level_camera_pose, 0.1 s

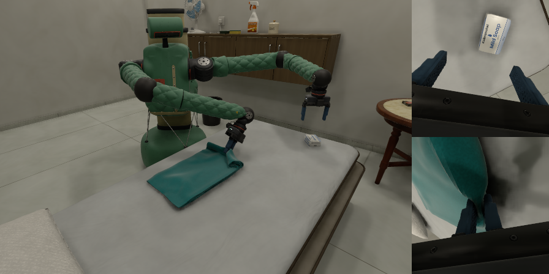R 97 576 1003, -47 77 -43, 56 64 52, 13. L 563 452 1131, 0 100 0, 100 0 -4, 100. Camera 614, -1 44 90, 100 2 0
R524644501453577457556564552013 L641613533500600500600500496100

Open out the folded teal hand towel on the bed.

R524644501453577456557564552053
